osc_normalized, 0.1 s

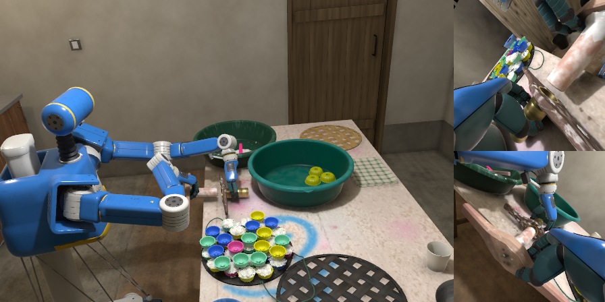R 472 28 69, -2 12 -99, 100 -2 -2, 15, tips 18 25 125, 22 55 126, 5 54 125. L 669 39 35, 10 -1 -99, 14 99 0, 38, tips 15 -20 124, 21 -73 125, 4 -73 125. Base. Camera 383 -1433 1007, 16 88 -45, 97 -22 -8

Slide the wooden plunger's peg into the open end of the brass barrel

[0.009, -0.012, -0.001, 0.000, 0.000, 0.000, 0.99, 0.000, 0.000, 0.000, 0.000, 0.000, 0.000, 0.000, 0.000, 0.000, 0.000, 0.000, 0.000, 0.000, 0.000, 0.000, 0.52, 0.000, 0.000, 0.000, 0.000, 0.000, 0.000, 0.000, 0.000, 0.000, 0.000, 0.000, 0.000]
